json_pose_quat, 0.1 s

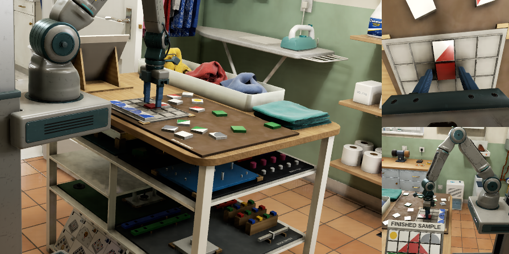R 480 20 39, 0 0 -100, -12 -99 0, 57. Base. Camera -800 -1265 523, 72 62 -30, 67 -74 8
{"arm": {"position": [0.480, 0.020, 0.039], "rotation": [0.001, -0.998, 0.060, 0.000], "gripper": 0.057}, "base": [0.000, 0.000, 0.000]}

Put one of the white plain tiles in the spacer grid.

{"arm": {"position": [0.507, 0.026, 0.063], "rotation": [0.001, -0.994, 0.109, 0.000]}}
